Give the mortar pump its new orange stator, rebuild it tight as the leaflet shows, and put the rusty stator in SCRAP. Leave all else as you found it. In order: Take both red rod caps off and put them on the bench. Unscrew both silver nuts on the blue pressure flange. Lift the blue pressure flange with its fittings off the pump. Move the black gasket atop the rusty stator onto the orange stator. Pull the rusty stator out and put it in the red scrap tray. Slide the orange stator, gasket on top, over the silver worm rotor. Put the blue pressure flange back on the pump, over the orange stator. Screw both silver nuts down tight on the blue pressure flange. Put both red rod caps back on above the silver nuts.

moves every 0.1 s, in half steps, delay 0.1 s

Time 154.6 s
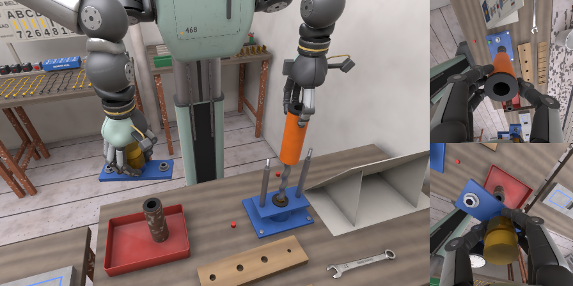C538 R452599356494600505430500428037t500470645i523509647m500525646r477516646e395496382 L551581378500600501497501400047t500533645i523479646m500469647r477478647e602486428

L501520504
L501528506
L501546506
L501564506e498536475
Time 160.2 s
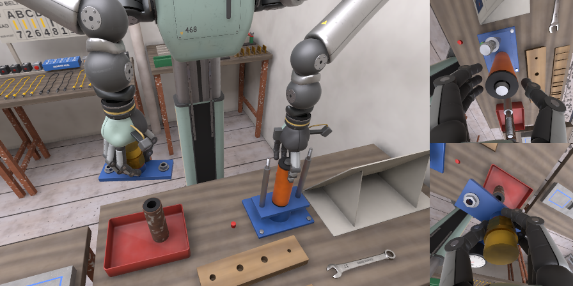C538 R452599356494600505430500428037t500470645i523509647m500525646r477516646e395496382 L551622378500600501499501400071t500546645i523458646m500457647r477458646e601509415

L509400509500504500500t500498500
L537402524500520500500e531438551
L569424539500536500500e548448570
L591458552500550500500e563472582
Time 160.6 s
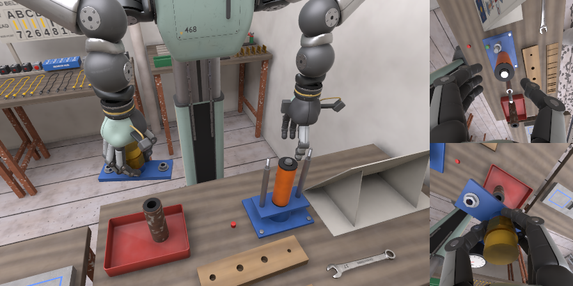C538 R451599356494600505430500428037t500470645i523509647m500525646r477516646e395496382 L556604381500600500489500401069t500544645i523458646m500458647r477458646e605499422

L599482555500556500500e568502583
L582494547502546500500e559522567
L557498535502532500500
L526498518500516500500
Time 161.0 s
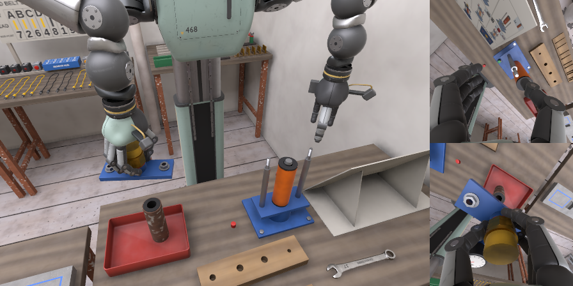C538 R452599356494600505430500428037t500470645i523509647m500525646r477516646e395497382 L576601392499600500453500412069t500544645i523458646m500458647r477458647e621499442

L505498507
L498498502500500498500
hold
hold
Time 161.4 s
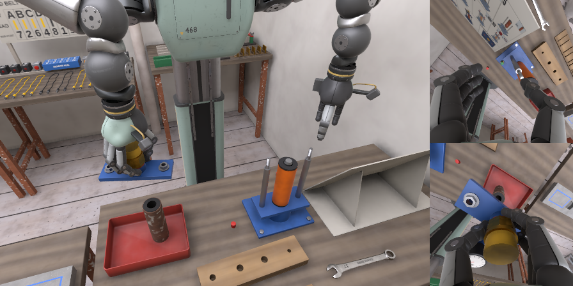C538 R452599356494600505430500428037t500470645i523509647m500525646r477516646e395496382 L576601392500600500451500413069t500544645i523458646m500458647r477458647e621499443

B500501500
B500510499
B500525498
B500540498
